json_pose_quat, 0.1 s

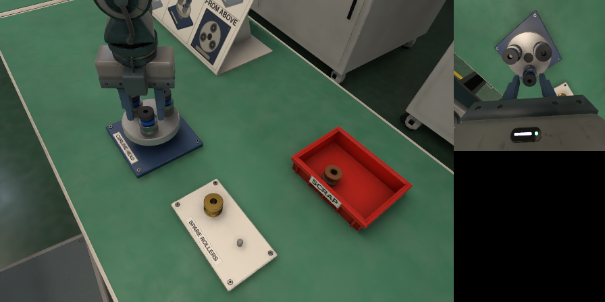R 486 0 114, -2 0 -100, 91 -41 -2, 42. Base. Camera 398 -412 528, 33 51 -79, 87 -48 5
{"arm": {"position": [0.486, 0.000, 0.114], "rotation": [0.005, -0.841, -0.542, 0.011], "gripper": 0.042}, "base": [0.000, 0.000, 0.000]}

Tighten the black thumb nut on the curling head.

{"arm": {"position": [0.487, 0.000, 0.113], "rotation": [0.004, -0.760, -0.650, 0.012]}}
